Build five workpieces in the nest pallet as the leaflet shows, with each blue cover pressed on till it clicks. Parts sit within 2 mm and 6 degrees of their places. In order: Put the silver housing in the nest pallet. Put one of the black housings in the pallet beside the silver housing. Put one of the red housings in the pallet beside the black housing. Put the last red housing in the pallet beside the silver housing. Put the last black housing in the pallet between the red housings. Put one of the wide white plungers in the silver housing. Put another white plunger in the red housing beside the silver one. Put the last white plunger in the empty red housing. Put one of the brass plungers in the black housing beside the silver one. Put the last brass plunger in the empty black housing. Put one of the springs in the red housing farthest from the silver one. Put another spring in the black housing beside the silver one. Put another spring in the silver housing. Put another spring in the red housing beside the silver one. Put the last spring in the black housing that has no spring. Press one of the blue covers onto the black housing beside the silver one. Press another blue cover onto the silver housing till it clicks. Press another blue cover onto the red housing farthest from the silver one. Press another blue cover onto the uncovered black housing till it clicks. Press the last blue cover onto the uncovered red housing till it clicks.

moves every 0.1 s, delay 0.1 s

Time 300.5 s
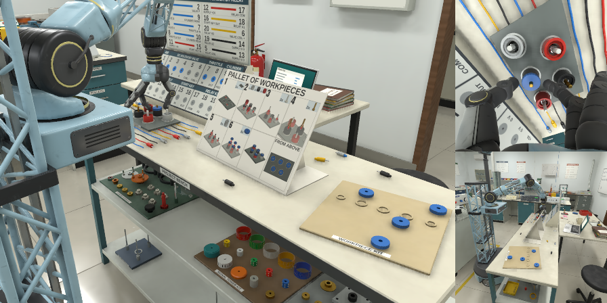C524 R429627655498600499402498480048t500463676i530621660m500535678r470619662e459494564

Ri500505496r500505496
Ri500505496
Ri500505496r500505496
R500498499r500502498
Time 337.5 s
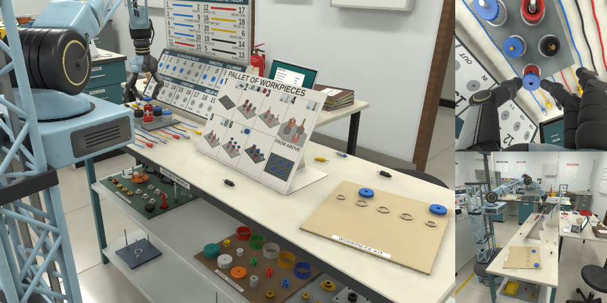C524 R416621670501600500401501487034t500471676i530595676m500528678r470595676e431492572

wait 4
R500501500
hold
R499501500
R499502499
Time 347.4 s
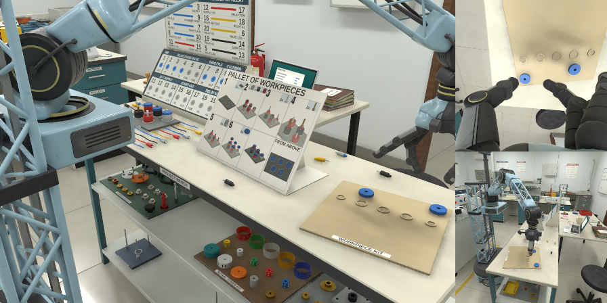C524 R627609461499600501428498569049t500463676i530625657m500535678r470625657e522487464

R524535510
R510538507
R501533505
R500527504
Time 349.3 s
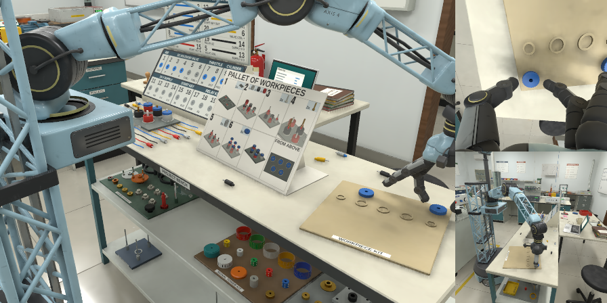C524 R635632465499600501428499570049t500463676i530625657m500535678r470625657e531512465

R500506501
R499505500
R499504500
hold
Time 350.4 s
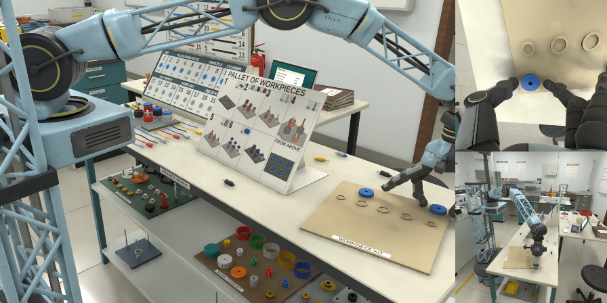C524 R635635466499600501428499570049t500463676i530625657m500535678r470625657e532514465

Rt500508500m500491500
Rt500511500m500488500
Rt500511500m500488499
Rt500502499i500499501m500495498r500499501
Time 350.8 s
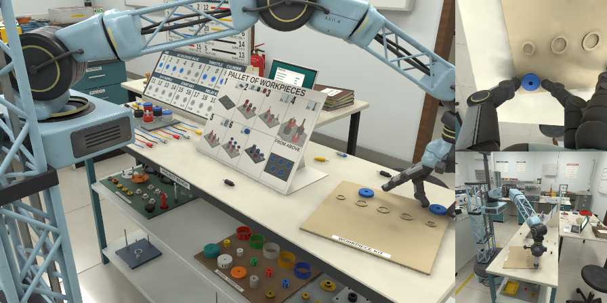C524 R635635466499600501428499570037t500469676i530625657m500529679r470625657e532515465

Rt500503498i500493506m500491496r500495504
Rt500503498m500490496r500491508
Rt500506498i500493506m500489497
Ri500492506m500490498r500492506
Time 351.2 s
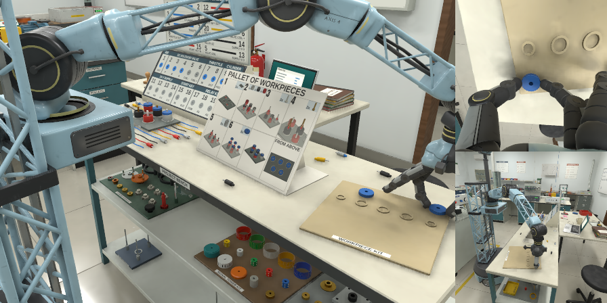C524 R635635466499600501428499570034t500470676i530622660m500528678r470622660e532515465

Ri500492506r500492506
Ri500492506m500491498r500492506
Ri500492505r500492505
R500499499i500492505r500495503
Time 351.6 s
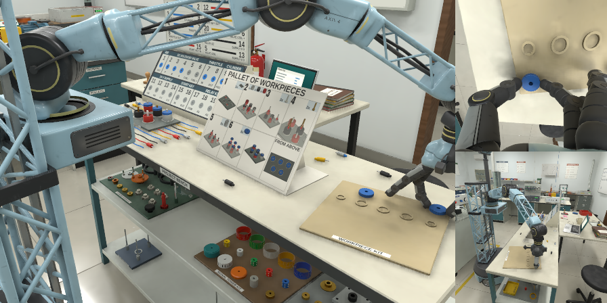C524 R635635466499600501428499570034t500470675i530612668m500527678r470611668e532515465

R500496499
R500492500i500495503r500496502
R500486501
R500480501i500497502r500495503
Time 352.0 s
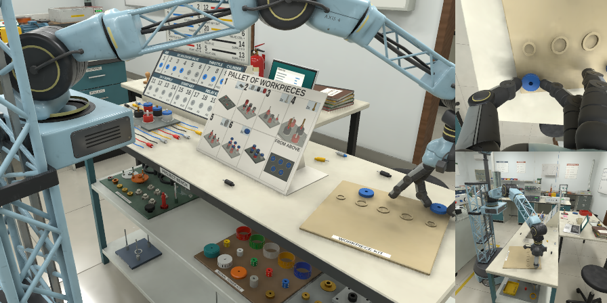C524 R635634465499600501428499570034t500470675i530604672m500527678r470606671e532513465

R500472501i500498501r500496502e495483504
R499466500
R493459498500499500500
R484457494i500499500r500498501
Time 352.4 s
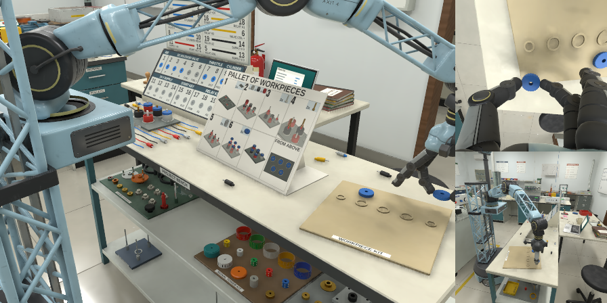C524 R635623466500600501428499570034t500470675i530600674m500527678r470600674e530506466

R470467490500498500500
R458482488500496501500
R450492487500496501500t500507499i500497501r500498501
R445494488500496501500
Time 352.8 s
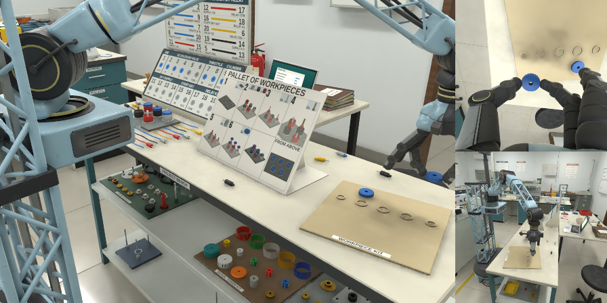C524 R624610462500600501426500567034t500470675i530599674m500527678r470598675e522486464

R440496489500496501500i500496501e471455497
R435497494500495501500
R431497502500494501500
R425497512500493501500
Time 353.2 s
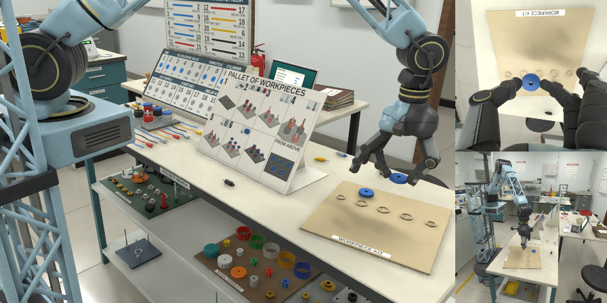C524 R600609458500600501422500563034t500470676i530595676m500527678r470597676e509466462

R420499525499493501500
R418500539499492501500e462464519
R423500552500491502500e464470526
R430499559500491502500
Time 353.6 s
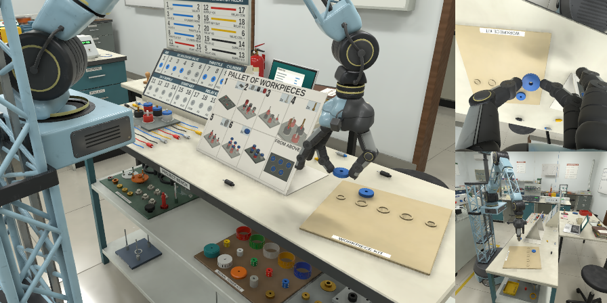C524 R567608467501600500416501554034t500470676i530595676m500527678r470597676e493449466

R435499561500491502500
R436498562500491501500
R437497563500491501500
R439497563500492501500
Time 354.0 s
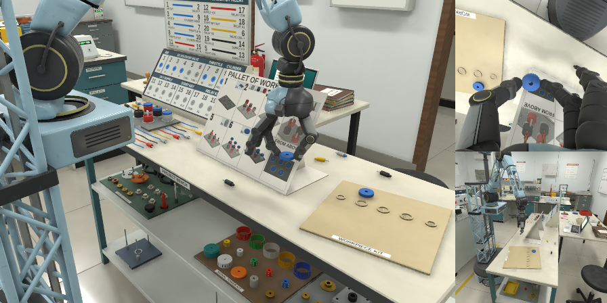C524 R539608492500600500409500543034t500470676i530595676m500527678r470597676e479440478

R443498561500492501500
R445499558500492501500
R443501560501493501500e481496521
R438503564501493501500e490500514
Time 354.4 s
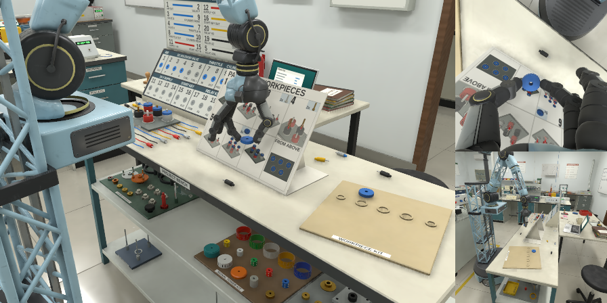C524 R517607514500600500406501533034t500470676i530595676m500527678r470597676e467435490

R436504565500493501500e498503511
R437502565500493501500e503506513
R443502563501494501500e500507520
R449502559501494501500
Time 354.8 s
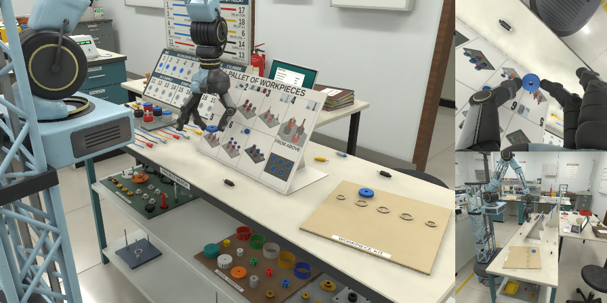C524 R488608544500600499402501522033t500470676i530595676m500527678r470597676e463436497

R453502558501495501500
R453501560501497501500
R452500562501498501500
R450500565
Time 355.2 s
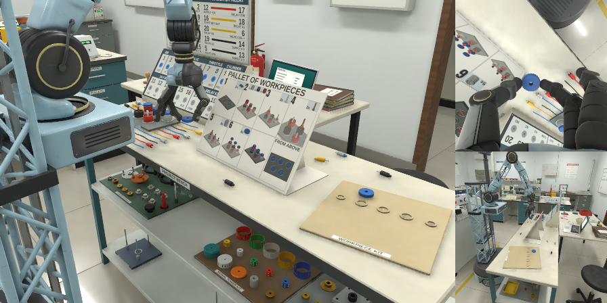C524 R467608569500600499401500516033t500470676i530595676m500527678r470597676e458439511

R448500567
R448501570
R450501573
R453502574
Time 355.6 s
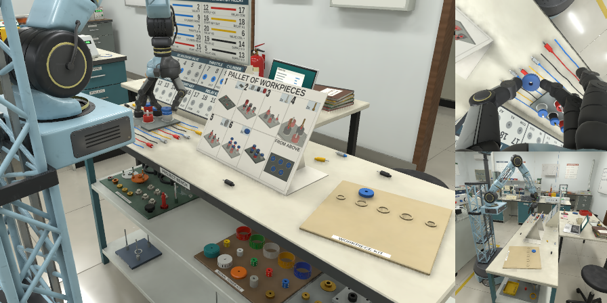C524 R449608593499600499401500514033t500470676i530595676m500527678r470597676e450446529

R456503572
R458504567
R460504561
R464502553
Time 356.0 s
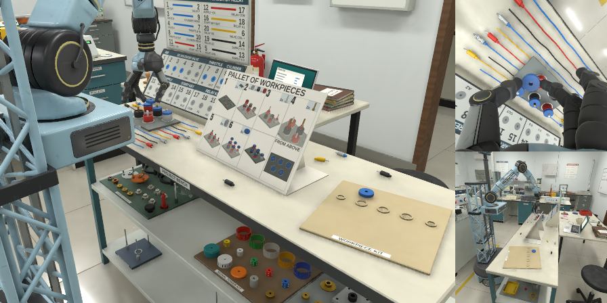C524 R427610627499600499401499515033t500470676i530595676m500527678r470597676e441459547

R469501546
R475505536
R480512527
R488518516
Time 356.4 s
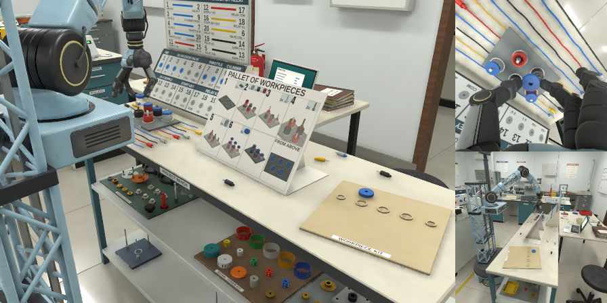C524 R413611647499600499401499515033t500470676i530595676m500527678r470597676e434470559

R494519508
R499515502
R500511501
hold
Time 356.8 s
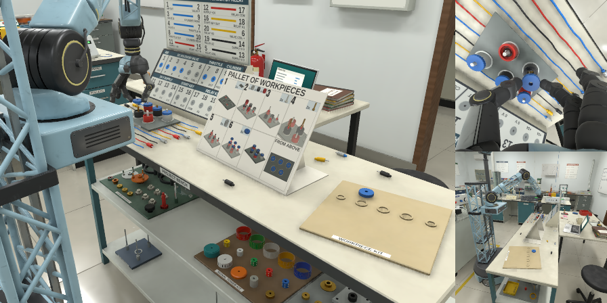C524 R410619651499600500401499514033t500470676i530595676m500527678r470597676e431477564

R501502500
hold
hold
R500500499500500499500
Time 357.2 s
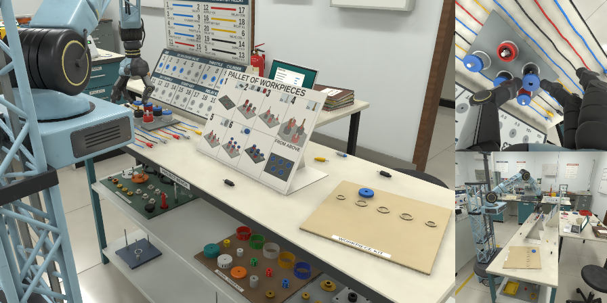C524 R410620652499600500401499514033t500470676i530595676m500527678r470597676e432478564

R500500498500500498500
R499501497500500497500
R500502498500500497500
R500503499500500497500
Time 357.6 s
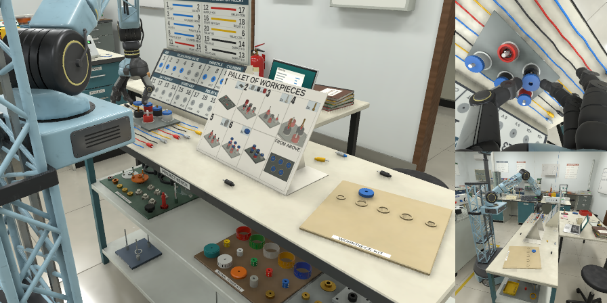C524 R410620651502600500401502515033t500470676i530595676m500527678r470597676e430477564

R500502499499500498500
hold
hold
hold
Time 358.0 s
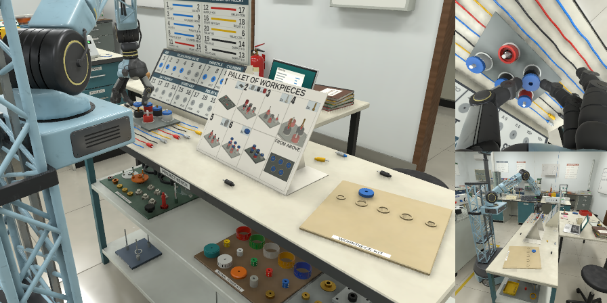C524 R410621651504600499401505514033t500470676i530595676m500527678r470597676e428478565

R500500500
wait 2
R500500500
R500501500
R499502500
R499503499
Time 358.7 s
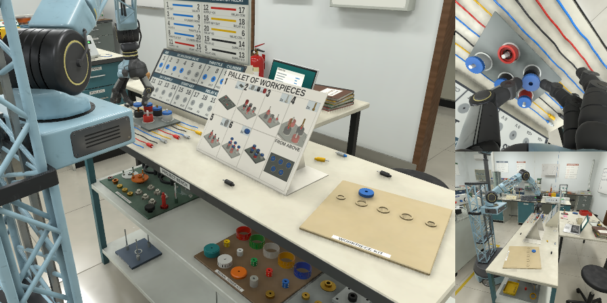C524 R410622651504600499401505514033t500470676i530595676m500527678r470597676e427478565

R499504499
R500505499
R500505500
R500505499
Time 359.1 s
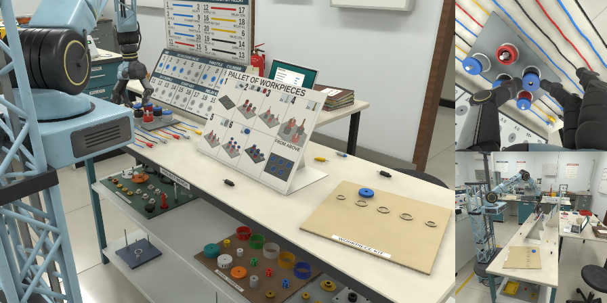C524 R409624651505600499401505514033t500470676i530595676m500527678r470597676e427479566

R500504499
R501504499
R501504500
R501503500
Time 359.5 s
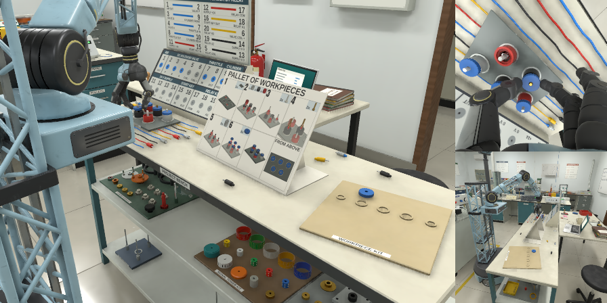C524 R409625650505600499401505514033t500470676i530595676m500527678r470597676e427480566

R500502500
hold
R501500500
R501500500
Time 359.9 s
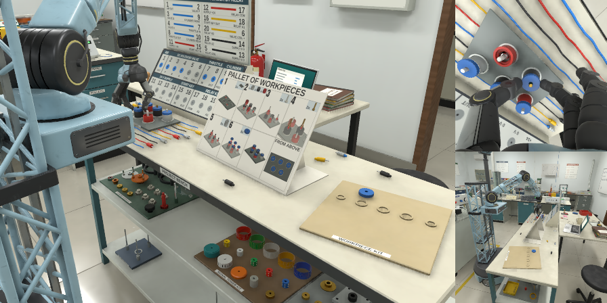C524 R409626651504600499401505514033t500470676i530595676m500527678r470597676e427481567

hold
hold
hold
hold
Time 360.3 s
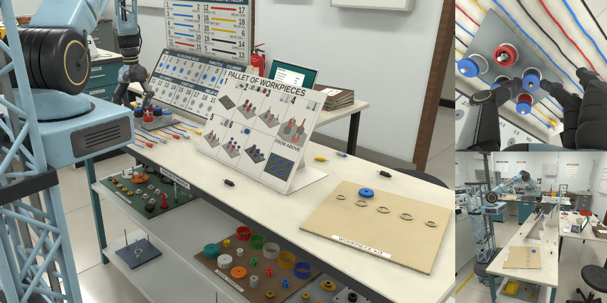C524 R410627651504600499401505514033t500470676i530595676m500527678r470597676e427481567

R500499500
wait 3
R500500500
R500502500
R500503500
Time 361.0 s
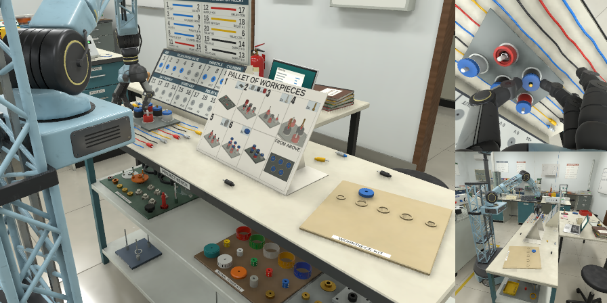C524 R410626651504600499401505514033t500470676i530595676m500527678r470597676e427481567

R501503500
R501503500
hold
hold
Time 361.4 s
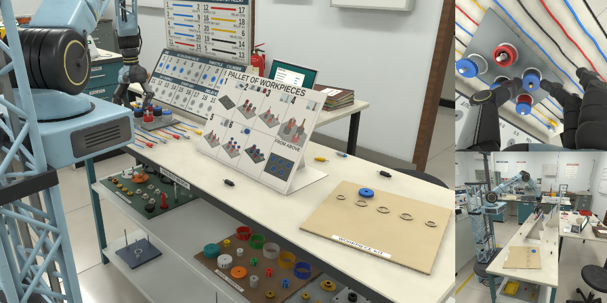C524 R410627651504600499401505514033t500470676i530595676m500527678r470597676e427482567

R500502500
hold
hold
R501503500
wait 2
R500500500
Rt500505498m500494499
Rt500502500m500498500
